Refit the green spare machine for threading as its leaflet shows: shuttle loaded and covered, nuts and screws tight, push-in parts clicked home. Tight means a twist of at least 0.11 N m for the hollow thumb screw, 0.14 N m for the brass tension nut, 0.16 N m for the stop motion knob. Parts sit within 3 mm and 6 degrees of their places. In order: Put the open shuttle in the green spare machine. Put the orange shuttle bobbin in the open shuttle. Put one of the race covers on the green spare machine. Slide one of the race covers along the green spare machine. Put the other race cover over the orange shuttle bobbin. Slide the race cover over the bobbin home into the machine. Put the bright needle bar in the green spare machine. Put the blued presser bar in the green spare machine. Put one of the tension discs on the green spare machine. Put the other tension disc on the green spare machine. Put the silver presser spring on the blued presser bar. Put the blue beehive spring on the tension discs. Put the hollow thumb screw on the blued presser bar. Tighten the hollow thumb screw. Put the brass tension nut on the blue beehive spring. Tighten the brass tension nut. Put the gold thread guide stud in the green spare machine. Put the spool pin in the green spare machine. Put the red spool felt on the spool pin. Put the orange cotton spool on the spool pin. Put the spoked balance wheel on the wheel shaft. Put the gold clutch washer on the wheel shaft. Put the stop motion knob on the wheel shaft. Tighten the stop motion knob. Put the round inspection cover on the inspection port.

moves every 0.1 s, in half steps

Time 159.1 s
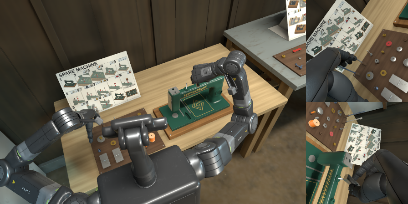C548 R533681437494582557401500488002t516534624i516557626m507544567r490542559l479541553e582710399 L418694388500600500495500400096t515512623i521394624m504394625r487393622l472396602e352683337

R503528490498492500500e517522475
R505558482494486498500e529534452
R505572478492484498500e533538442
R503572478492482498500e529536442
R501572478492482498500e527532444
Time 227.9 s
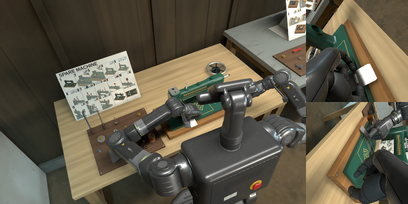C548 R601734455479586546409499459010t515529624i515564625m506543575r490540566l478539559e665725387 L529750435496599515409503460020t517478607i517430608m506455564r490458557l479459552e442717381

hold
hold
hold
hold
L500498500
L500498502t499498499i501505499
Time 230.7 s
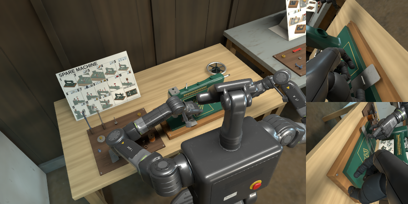C548 R601734455479586546409499459010t515529624i515564625m506543575r490540566l478539559e665725387 L529746436493597523408502460029t516484607i516423608m506457574r490460566l478461559e441715382

L502480494529498514500
L502486494529498514500
L500490496529500514500
L500494496529500514500
L500494496529500514500
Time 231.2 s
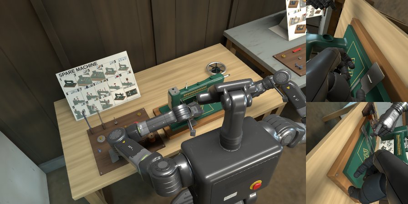C548 R601734455479586546409499459010t515529624i515564625m506543575r490540566l478539559e665725387 L529742436480586546409501459029t516484607i516423608m506457574r490460566l478461559e442715383

L502496496529498512500
L500496496529498512500
L500496498529500514500
L500496498529500514500
L500496498529500514500
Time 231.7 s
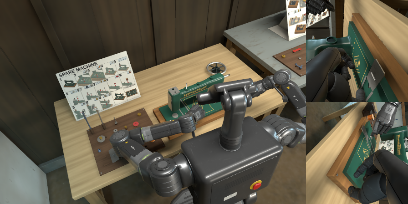C548 R601734455479586546409499459010t515529624i515564625m506543575r490540566l478539559e665725387 L529740436470569566409500459029t516484607i516423608m506457574r490460566l478461559e445719383

L500496498527500513500
L500498498517500509500e506502504
hold
hold
L498498500
hold
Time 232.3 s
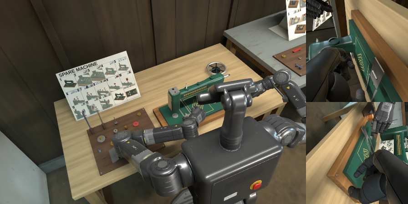C548 R601734455479586546409499459010t515529624i515564625m506543575r490540566l478539559e665725387 L529740436466558574409500459029t516484607i516423608m506457574r490460566l478461559e446720383

Lt501501503i499497505
Lt503508512i498488514
Lt501518516i499478516
Lt498524512i501477510
Lt497520505
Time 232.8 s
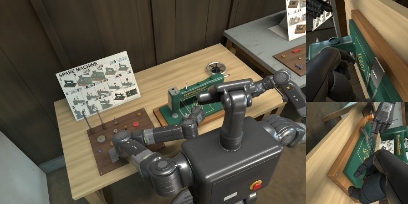C548 R601734455479586546409499459010t515529624i515564625m506543575r490540566l478539559e665725387 L529740436466558574409500459057t517501623i514400624m506457574r490460566l478461559e446720383

Lt499511500i501494499
Lt500504499
hold
hold
Lt499493501i499502500
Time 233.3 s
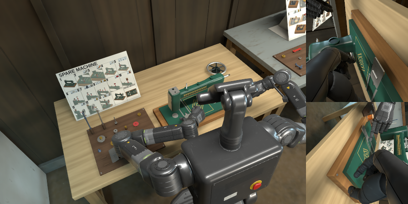C548 R601734455479586546409499459010t515529624i515564625m506543575r490540566l478539559e665725387 L529740436466558574409500459069t516512623i515398625m506457574r490460566l478461559e446720383

L498498498502500500500t499490502i499505501
Lt500490501i500504500
Lt500493500i500500499
Lt500495500
Lt500494500i500496498
Lt500494500i500491498
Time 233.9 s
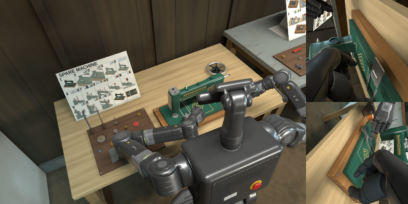C548 R601734455479586546409499459010t515529624i515564625m506543575r490540566l478539559e665725387 L529740436466557575409500459052t515499624i515407627m506457574r490460566l478461559e446720383

Lt500494500
Lt500495500
Lt500495500
Lt500495500
Lt500496500
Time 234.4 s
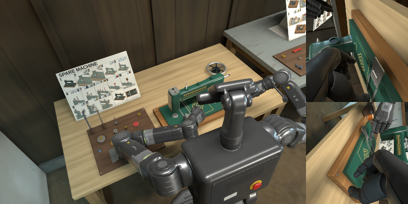C548 R601734455479586546409499459010t515529624i515564625m506543575r490540566l478539559e665725387 L529740436466557575409500459047t515490624i515399625m506457574r490460566l478461559e446720383

Lt500496500
Lt500497500
Lt500497500
Lt500497500
hold
Lt500498500
hold
Lt500498500
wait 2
Lt500499500
hold
Lt500501500i500503501
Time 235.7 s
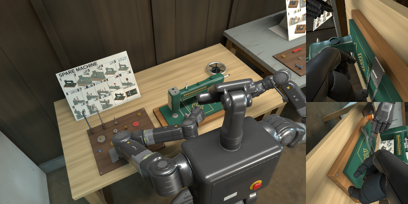C548 R601734455479586546409499459010t515529624i515564625m506543575r490540566l478539559e665725387 L529740436466557575409500459039t515482624i515399625m506457574r490460566l478461559e446720383

Lt500502500i500501500
Lt500499500i500503500
Lt500499500
Li500499499
Lt500499500
Li500496498
